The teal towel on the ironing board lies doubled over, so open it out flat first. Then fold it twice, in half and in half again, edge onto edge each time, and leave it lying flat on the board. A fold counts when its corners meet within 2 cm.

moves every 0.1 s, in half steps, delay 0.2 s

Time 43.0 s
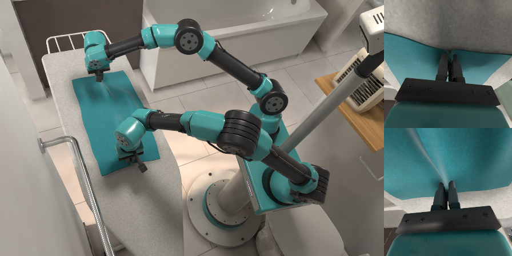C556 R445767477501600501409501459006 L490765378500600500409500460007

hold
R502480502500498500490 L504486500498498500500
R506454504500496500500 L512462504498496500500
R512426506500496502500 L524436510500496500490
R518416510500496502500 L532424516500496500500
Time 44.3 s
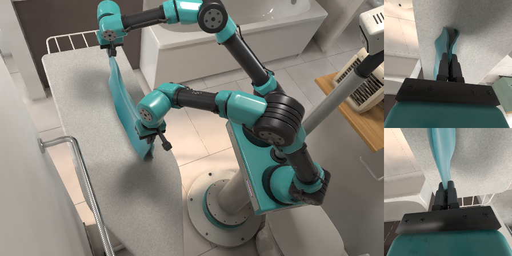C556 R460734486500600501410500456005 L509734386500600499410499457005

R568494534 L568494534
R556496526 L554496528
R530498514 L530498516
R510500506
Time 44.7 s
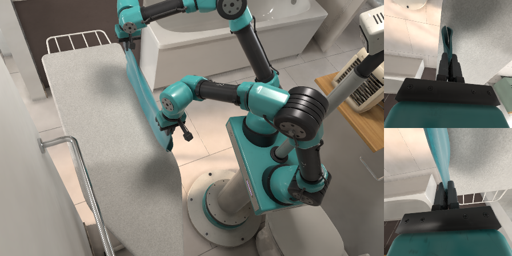C556 R476730494500600501410500456005 L525731394500600499410499456005

hold
hold
hold
L500500500
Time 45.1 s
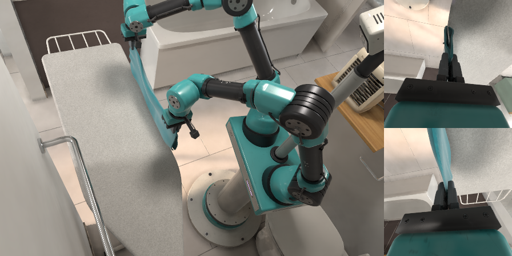C556 R480730496500600501410500456005 L529730396500600499410500456005

hold
hold
hold
hold
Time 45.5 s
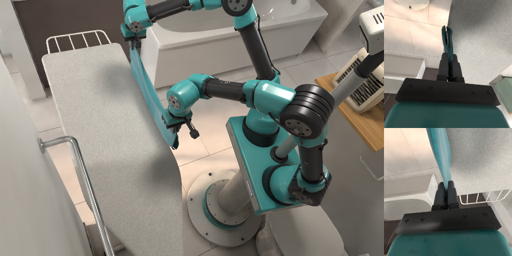C556 R480730496500600501410500456005 L529730396500600499410500456005

hold
hold
hold
hold
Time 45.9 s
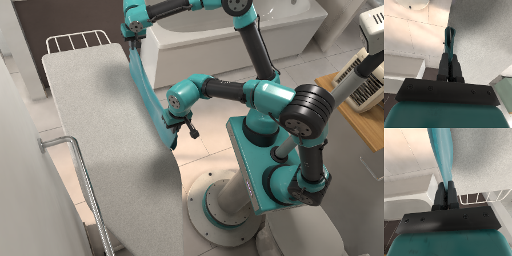C556 R480730496500600501410500456005 L529730396500600499410500456005

hold
hold
hold
hold
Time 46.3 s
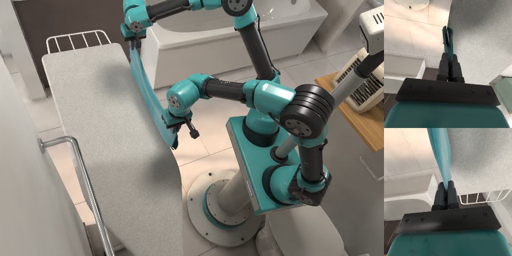C556 R480730496500600501410500456005 L529730396500600499410500456005

hold
hold
hold
R492524496 L492526494
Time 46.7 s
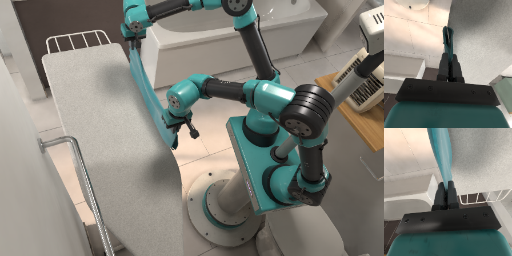C556 R480730496500600501410500456005 L529730396500600499410500456005

R480552492 L482552488
R464572486 L466570482
R452574480500498498500 L456574476502500498500
R440572472504498492500 L442574470506500492500
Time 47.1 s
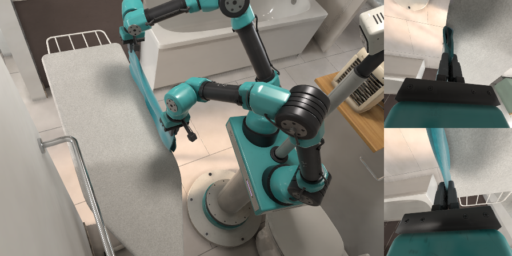C556 R478736495500600501410501456005 L527736395500600499410500456005

R434564466508500486500 L434566468508498486500
R428556462510500482500 L428556466510498480500
R428548464510500478500 L428548464510500478500
R430538466510500480500 L432538466510500480500
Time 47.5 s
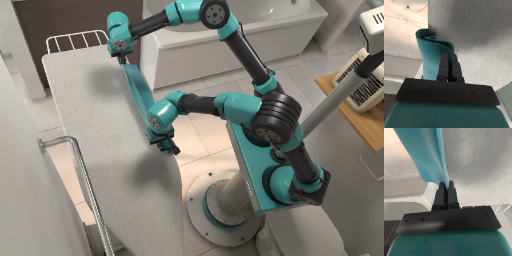C556 R466751489506600503410507456005 L515751389506600503410507456005

R436530470510500482500 L438530470510500482500
R440524472510500488500 L440524470508500484500
R436524470510498496500 L438524468508500484500
R438518472510498506500 L442518472508500484500
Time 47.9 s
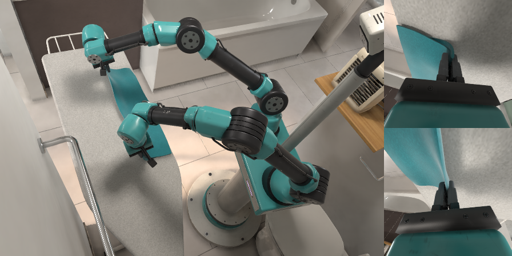C556 R451759482521597510413523457005 L500760382521597510413524458005

R450514476510498514500 L454514478506500488500
R464508486506498516500 L470508486504500492500
R482504492502498510500 L486504492
R494502498
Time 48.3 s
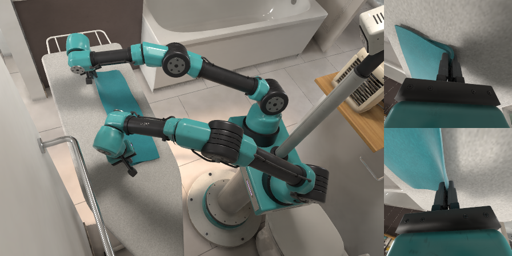C556 R438763476518597518412524458005 L488764376532593515416536460005

hold
L500500500
hold
hold
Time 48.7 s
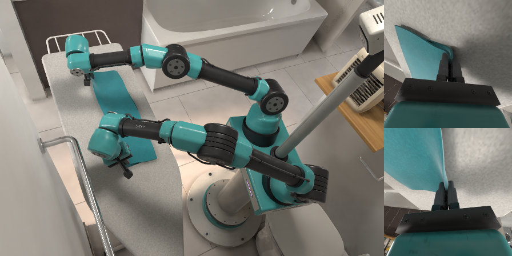C556 R436764475514597519412520458005 L486764375534593516416537460005

R498500500500500500540 L500500500498500500540
R498500500500500500540 L500500500498500500540
R500502500500500502540 L500502500500500500540
R500500500500500502540 L500502500500500500540
R500498500500500500540 L500500500500500500540
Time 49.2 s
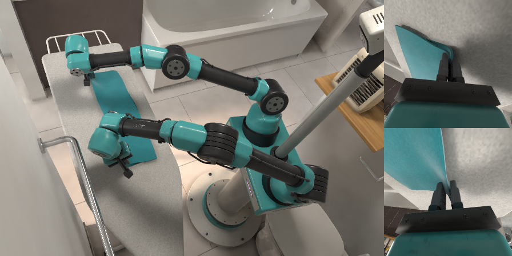C556 R436764475514597519412521458018 L486764375534593516416537460005

R500500500500500500534 L500500500500500500540
L500500500500500500540
L500500500500500500540
hold
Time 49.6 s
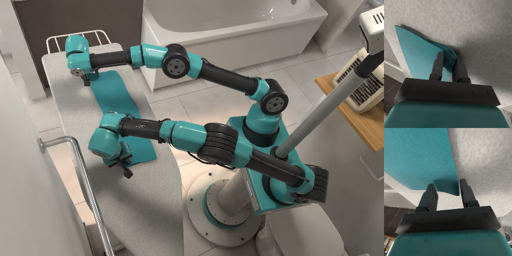C556 R436764475513597519412520458054 L486764375534593516416537460026

hold
hold
hold
hold
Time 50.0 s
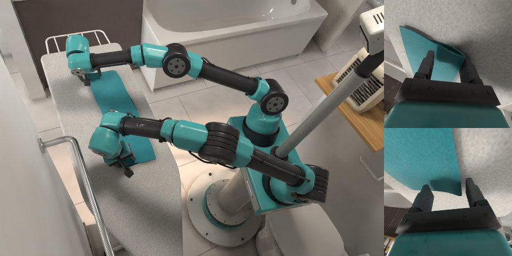C556 R436764475513597519412520458070 L487762375533593516416537460060

hold
hold
R492488496498500504500 L490502494498498502500
R486472492496500510500 L482486492496498508500
R490456494492500510500 L488468494492500516500
